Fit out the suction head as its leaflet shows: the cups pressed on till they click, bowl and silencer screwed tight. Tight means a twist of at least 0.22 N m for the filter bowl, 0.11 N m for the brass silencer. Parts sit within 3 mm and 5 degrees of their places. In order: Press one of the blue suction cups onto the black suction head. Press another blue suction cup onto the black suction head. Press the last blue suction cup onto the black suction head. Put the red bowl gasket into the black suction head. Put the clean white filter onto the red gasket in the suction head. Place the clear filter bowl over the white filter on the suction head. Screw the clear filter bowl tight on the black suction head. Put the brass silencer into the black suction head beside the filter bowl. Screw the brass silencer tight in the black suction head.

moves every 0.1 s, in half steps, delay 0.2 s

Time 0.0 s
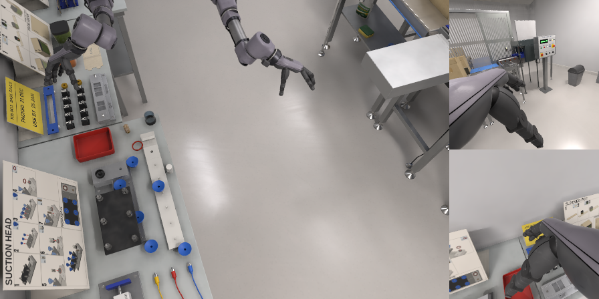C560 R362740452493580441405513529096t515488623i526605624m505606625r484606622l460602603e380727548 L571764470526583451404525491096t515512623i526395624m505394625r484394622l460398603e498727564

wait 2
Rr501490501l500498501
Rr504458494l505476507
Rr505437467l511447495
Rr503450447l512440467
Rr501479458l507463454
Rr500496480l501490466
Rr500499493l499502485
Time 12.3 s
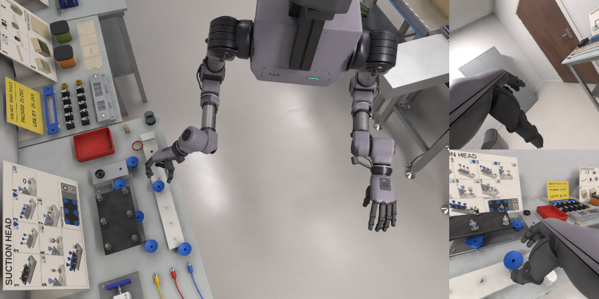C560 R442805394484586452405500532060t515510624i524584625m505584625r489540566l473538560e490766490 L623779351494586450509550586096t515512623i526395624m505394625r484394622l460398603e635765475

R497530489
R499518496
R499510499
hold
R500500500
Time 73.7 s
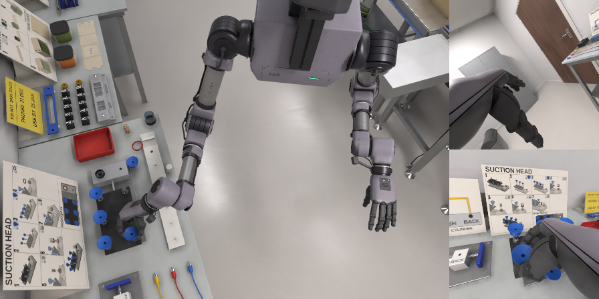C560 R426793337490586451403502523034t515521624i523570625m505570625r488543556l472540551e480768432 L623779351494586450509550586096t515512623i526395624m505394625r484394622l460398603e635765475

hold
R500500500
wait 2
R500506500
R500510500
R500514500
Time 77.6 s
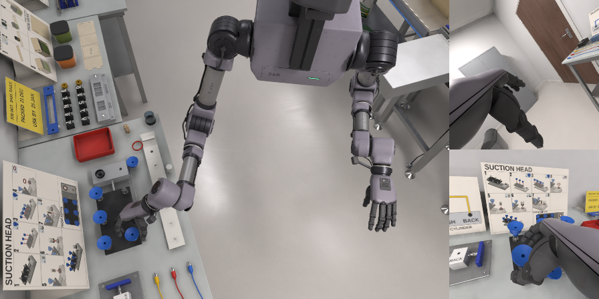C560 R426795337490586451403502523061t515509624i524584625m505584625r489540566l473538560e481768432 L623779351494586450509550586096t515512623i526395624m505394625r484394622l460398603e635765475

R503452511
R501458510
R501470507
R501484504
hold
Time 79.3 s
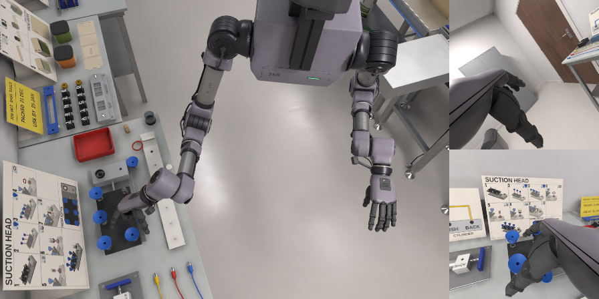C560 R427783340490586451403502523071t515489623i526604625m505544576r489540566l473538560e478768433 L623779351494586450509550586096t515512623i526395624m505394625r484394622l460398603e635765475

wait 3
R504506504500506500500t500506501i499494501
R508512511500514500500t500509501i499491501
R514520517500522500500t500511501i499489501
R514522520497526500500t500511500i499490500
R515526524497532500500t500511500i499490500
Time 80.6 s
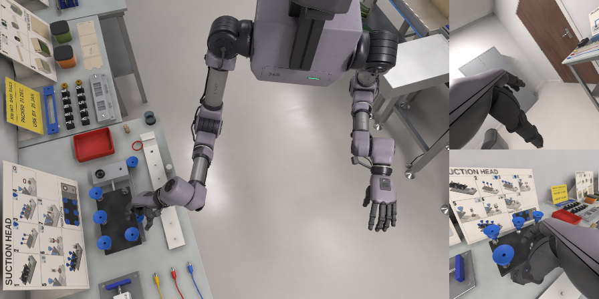C560 R432792348472585455417502555038t515510624i524583626m505543574r489540566l473538560e488770431 L623779351494586450509550586096t515512623i526395624m505394625r484394622l460398603e635765475

R518530527497536500500t500499500i500498500l500499500
R519530526499536501500t500499500i500502500l500500501
R518530527500536500500
R516528526499536499500m500499500
R516530526497536500500
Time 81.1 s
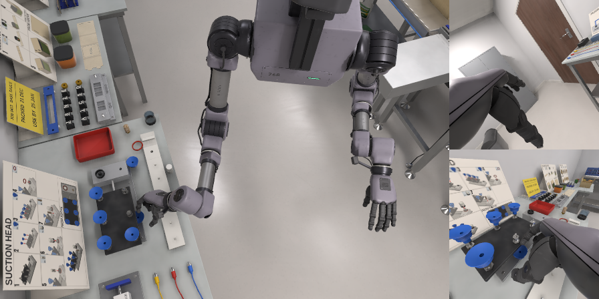C560 R436799355459584465439503579035t515512624i523580626m505544574r489540566l473537560e494770429 L623779351494586450509550586096t515512623i526395624m505394625r484394622l460398603e635765475

R516528526499536501500
R516526523500532500500
R514522520499528499500
R511520517499524499500
R510514513500518500500
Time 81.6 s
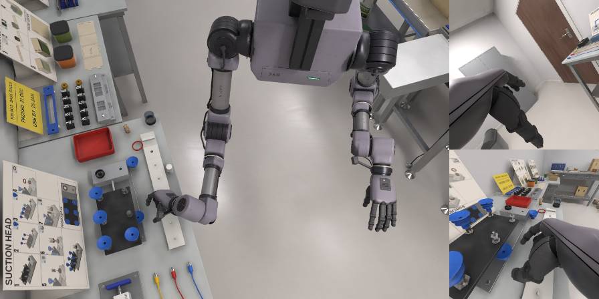C560 R440806362450584478465504594034t515513624i524580626m505543574r489540566l473537560e497769425 L623779351494586450509550586096t515512623i526395624m505394625r484394622l460398603e635765475

R505508509500510500500
R503504503
R499502501
hold
hold
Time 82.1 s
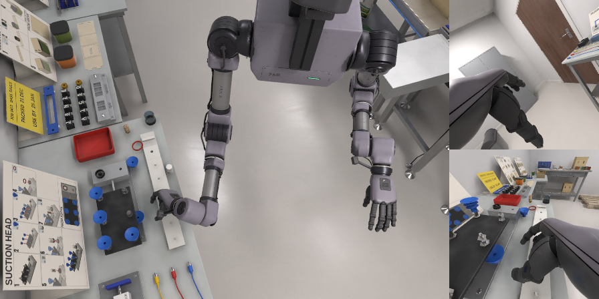C560 R442809365448584483476505597034t515513624i524580626m505543574r489540566l473537560e497768424 L623779351494586450509550586096t515512623i526395624m505394625r484394622l460398603e635765475

hold
R490508496
R479518492
R465526489
R456530486
R455522485
R459512486
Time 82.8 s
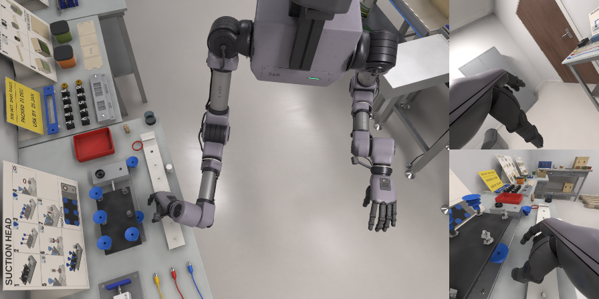C560 R438812364448584483476505597034t515513624i524580626m505543574r489540566l473537560e494767422 L623779351494586450509550586096t515512623i526395624m505394625r484394622l460398603e635765475

R463506488500500500500
R468504489
R479502492
R490500496
hold
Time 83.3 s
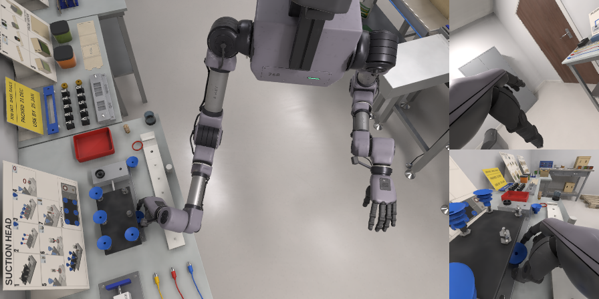C560 R427816360448584483476505597034t515513624i524580626m505543574r489540566l473537560e488764417 L623779351494586450509550586096t515512623i526395624m505394625r484394622l460398603e635765475

R500500500
hold
hold
Rt500502500i500498500
Rt500505500i499495500
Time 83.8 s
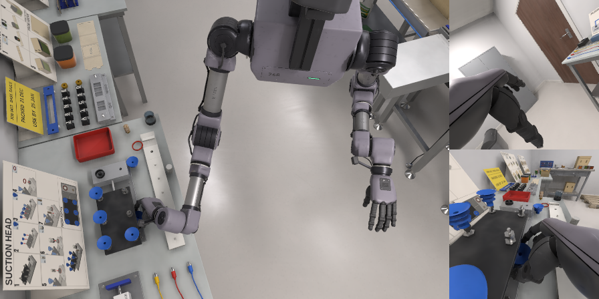C560 R426816360448584483476505597034t515513624i524580626m505543574r489540566l473537560e487763416 L623779351494586450509550586096t515512623i526395624m505394625r484394622l460398603e635765475

hold
Rt500504500i499495500
Rt500504500i499495500
Rt500504500i500495500
Rt500504500i500495500
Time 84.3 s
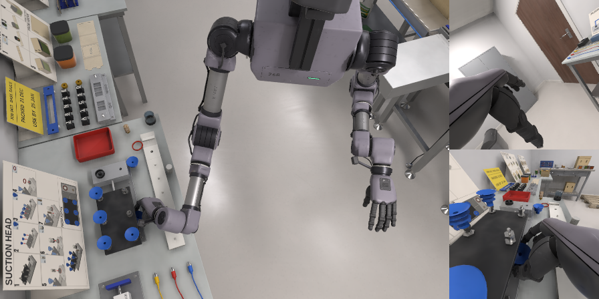C560 R426816360448584483476505597026t515518624i523574626m505543574r489540566l473537560e487763416 L623779351494586450509550586096t515512623i526395624m505394625r484394622l460398603e635765475

Rt500505499i499494499l500500499
Rt501515497i499485496m500500497r500500498l500500498
Rt502525494i498476492r500500497l500500497
Rt503528492i498474490m500500497
Rt505529491i498472489m500500497r500500497l500500497
Rt506530491i498472489m500500497r500500497
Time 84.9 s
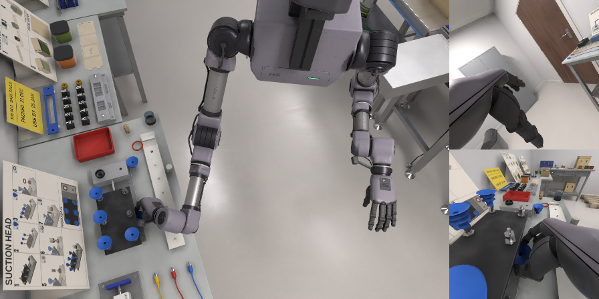C560 R426816360448584483476505597021t513521624i523570625m505543572r489540564l473537558e487763416 L623779351494586450509550586096t515512623i526395624m505394625r484394622l460398603e635765475

Ri498471489m500500497l500500498
Rt507530491m500500497r500500497l500500498
R503498500t507531490i498470488m500500497l500501498
R508494503m500500497r500501497l500501498
R517492506m500500497l500501498
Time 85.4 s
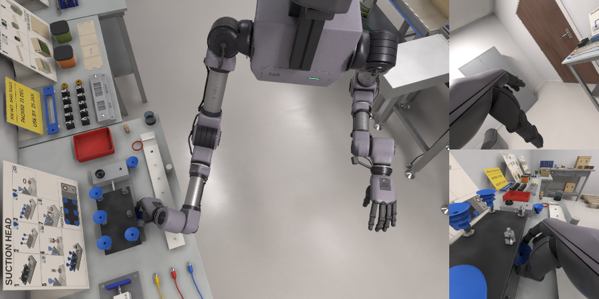C560 R426816360448584483476505597020t512522624i522569625m505543568r489540560l473538555e487763416 L623779351494586450509550586096t515512623i526395624m505394625r484394622l460398603e635765475

R527492510
R534492512t507531490m500501498r500501499l500501499
R528474512
R517454506500498500500
R503444503500488500500
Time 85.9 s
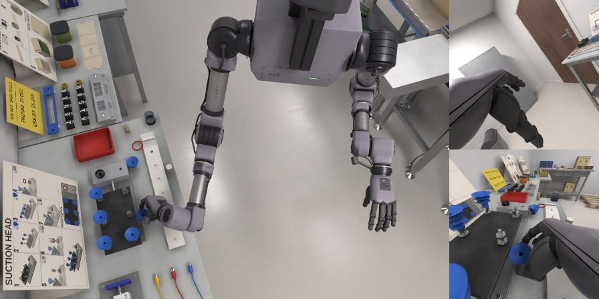C560 R431814362448584483476505597020t513522624i522569625m505544563r488542557l473539552e490765419 L623779351494587450509550586096t515512623i526395624m505394625r484394622l460398603e635765475

R496444501500476500500
R491454503500468500500
R491458503501464501500
R489460503501462501500
R489460503500464500500
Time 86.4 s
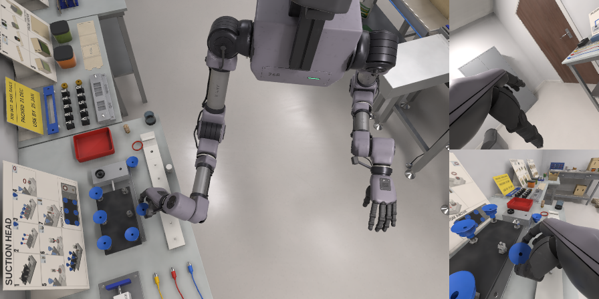C560 R433801362451584475462505592020t513522624i522569625m505544563r488542556l472539552e491768426 L623779351494587450509550586096t515512623i526395624m505394625r484394622l460398603e635765475

R487464501500464500500
R486464500500464500500
R482468501500464500500
R479472501500464500500
R472482499499462501500
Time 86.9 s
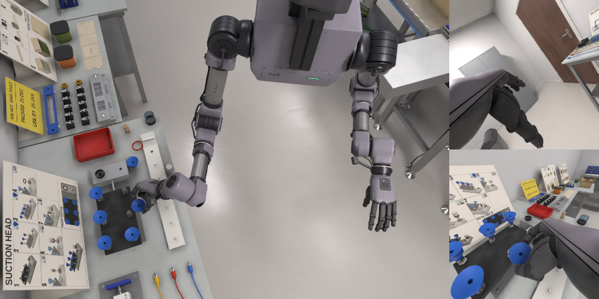C560 R430791362462584461434505575020t513522624i522569625m505544563r488542556l472539552e487771437 L623779351494586450509550586096t515512623i526395624m505394625r484394622l460398603e635765475

R468492498499464501500
R468506498500466500500t508531490m500501500r500501499l500501499
R468514498500466500500
R473516498500472500500
R482512498499480499500
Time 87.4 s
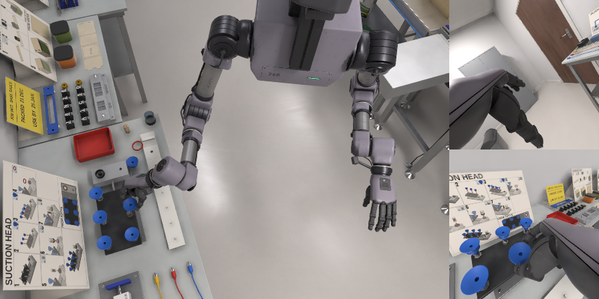C560 R424788361476584451414505551020t514522624i522569625m505545563r488542556l472540551e476769448 L623779351494586450509550586096t515512623i526395624m505394625r484394622l460398603e635765475

R490508498499488499500
hold
hold
hold
R500510497497500500500
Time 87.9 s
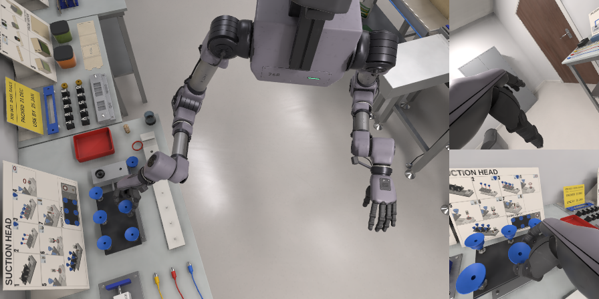C560 R420791361484584448407505536021t516521624i522569625m505545563r488543556l472540551e468767455 L623779351494587450509550586096t515512623i526395624m505394625r484394622l460398603e635765475

R500518497
R501520499499500499500t504532490
R501514499499500499500
R499510499
R500508500
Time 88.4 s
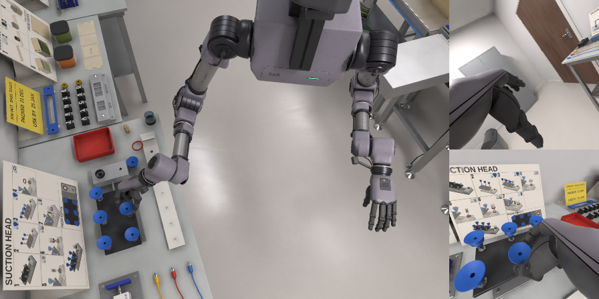C560 R420794360485583447407506536021t515522624i522569625m505545563r488543556l472540551e469767456 L623779351494586450509550586096t515512623i526395624m505394625r484394622l460398603e635765475

hold
hold
R500504500
R500510500
R501514499
R501514499
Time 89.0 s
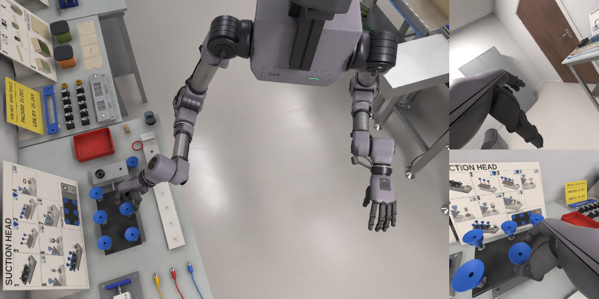C560 R420795360485583446407506536021t514522624i522569625m505545563r488543556l472540551e470767456 L623779351494586450509550586096t515512623i526395624m505394625r484394622l460398603e635765475

hold
R503512500
hold
hold
R501506499
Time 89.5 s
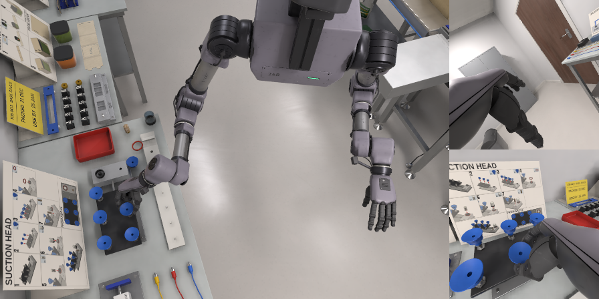C560 R419796361485583446407506536020t515522624i522569625m505545563r488543556l472540551e470768456 L623780351494586450509550586096t515512623i526395624m505394625r484394622l460398603e635765475

R501502499
R501500499
R501496499
hold
hold
Rt505524493i498477492
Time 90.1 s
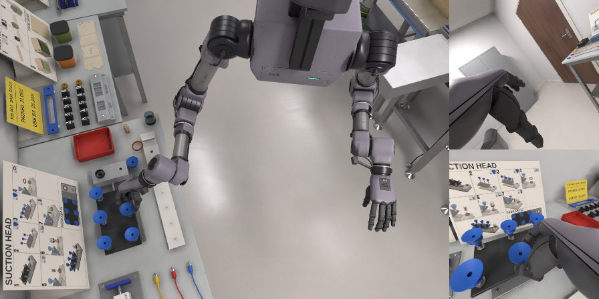C560 R419796361485583446407507536020t514522624i523570625m505545563r488543556l472540551e470768456 L623779351494586450509550586096t515512623i526395624m505394625r484394622l460398603e635765475

Rt502508498i499492498
Rt500499500i500501500
hold
Rt500499500
Rt500499500i500499500
Rt500497500i500502500
Rt501493500i501506500m500499503r500499503l500499502
Rt501491500i501511500m500498507r500498506l501498505
Rt501491500i501510500m500498507r500497507l501497506
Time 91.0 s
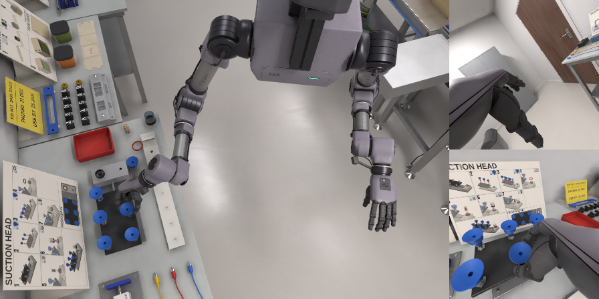C560 R420796360485583446407506536026t514519624i523574626m505545563r488543556l472540551e470767456 L623779351494586450509550586096t515512623i526395624m505394625r484394622l460398603e635765475

Rt500495500i500505500m500500507r500498506l500498505
Rt500498500m500500505r500499504l500500504
Rr500500503
hold
hold
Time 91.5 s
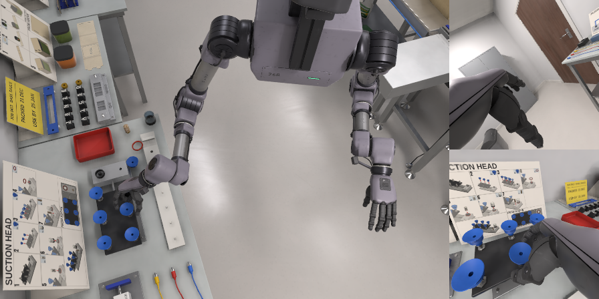C560 R420796360485583446407506536040t515509624i524584626m505543573r489540565l473538558e470767456 L623779351494586450509550586096t515512623i526395624m505394625r484394622l460398603e635765475

R503484506
R504468513500502500500
R505458528500510500500
R506464544501520501500
R507482554501528504500
R506502555501534504500
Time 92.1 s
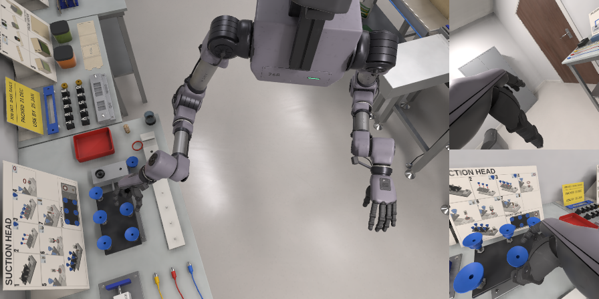C560 R420790363483583447408506539039t515509624i524584626m505543574r489540566l473538559e468767457 L623779351494586450509550586096t515512623i526395624m505394625r484394622l460398603e635765475

R505512554501536504500
R503514555504536504500
R502514554504536504500
R505512548501532504500
R502508537501526504500
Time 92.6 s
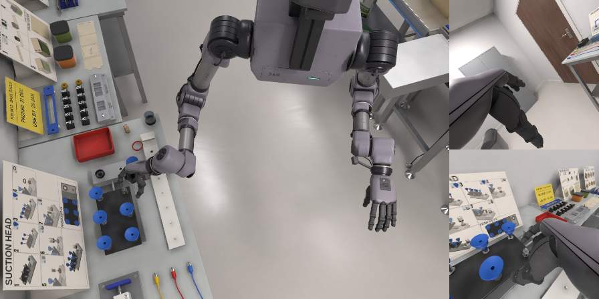C560 R421789378466583455422503563039t515509624i524584626m505543574r489540566l473538559e472768461 L623779351494586450509550586096t515512623i526395624m505394625r484394622l460398603e635765475

R502506526501518501500
R498504513501510501500
R500502506
hold
hold
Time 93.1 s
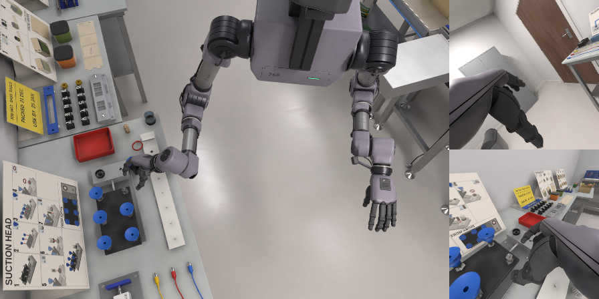C560 R421791387456582464436500577039t515509624i524584626m505543574r489540566l473538559e475769462 L623779351494586450509550586096t515512623i526395624m505394625r484394622l460398603e635765475

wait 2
Rt500498501i500503501m500500505
Rt500491501i501510501m500502521
Rt500484500i501514500m500529544
Rt501483498i502517498m500555544
Rt501488498m500552527
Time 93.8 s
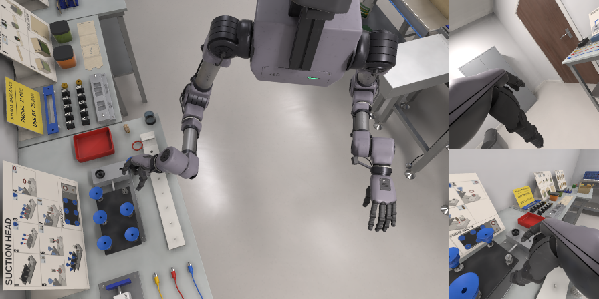C560 R421792387456582464436500577049t514503625i524591627m505543589r489540566l473538559e475769462 L623779351494586450509550586096t515512623i526395624m505394625r484394622l460398603e635765475

Rm500534507
Rm500516500
Rt500499500m500508499
hold
R500490500e499490499 L500490500e500490500
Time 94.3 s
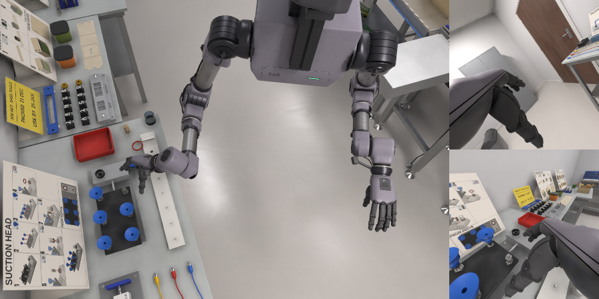C560 R421792387456582464436500577096t515488623i526605624m505604626r489540566l473538559e475769462 L623779351494586450509550586096t515512623i526395624m505394625r484394622l460398603e635765475

R500474500e499472499 L500474500e500474500
R499460499e499458499 L500458500e500460500
R500458500e501456499 L500456500e500456500
R500464500e501462499 L500464500e500462500
R500482500e501478499 L500484500e499478501
